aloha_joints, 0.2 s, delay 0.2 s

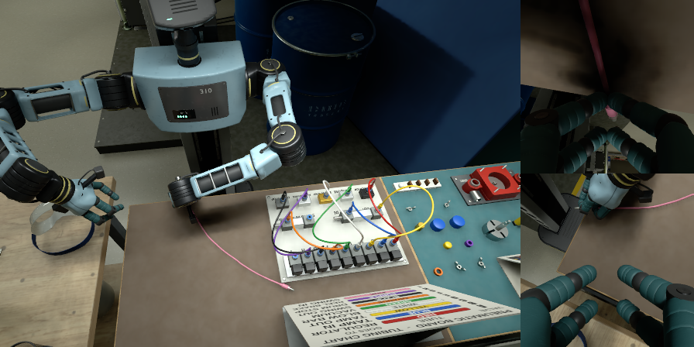R joints 124 66 -111 103 130 -92 13, 413 -240 1079, -18 39 -91, 91 42 0, 18, tips 19 -17 131, 19 17 131, -19 17 131, -19 -17 131. L joints 92 5 -107 91 -57 70 0, 293 -82 890, -48 -12 -87, 25 -97 -1, 0, tips 18 8 130, 19 -7 130, -19 -7 129, -19 7 129. Torso joints 680. Base. Camera 853 59 1786, -56 11 -82, 16 99 3
[1.611, 0.087, -1.875, 1.588, -0.988, 1.230, -0.005, 0.00, 0.018, 0.008, 0.130, 0.019, -0.007, 0.130, -0.019, -0.007, 0.129, -0.019, 0.007, 0.129, 2.166, 1.152, -1.943, 1.801, 2.265, -1.599, 0.222, 0.16, 0.019, -0.017, 0.131, 0.019, 0.017, 0.131, -0.019, 0.017, 0.131, -0.019, -0.017, 0.131, 0.680, 0.000, 0.000, 0.000]

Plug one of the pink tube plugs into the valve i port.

[1.594, 0.046, -1.870, 1.569, -0.993, 1.271, -0.076, 0.04, 0.018, 0.010, 0.131, 0.019, -0.011, 0.131, -0.019, -0.011, 0.131, -0.019, 0.010, 0.131, 2.166, 1.152, -1.943, 1.800, 2.265, -1.599, 0.222, 0.16, 0.019, -0.017, 0.131, 0.019, 0.017, 0.131, -0.019, 0.017, 0.131, -0.019, -0.017, 0.131, 0.680, 0.000, 0.000, 0.000]
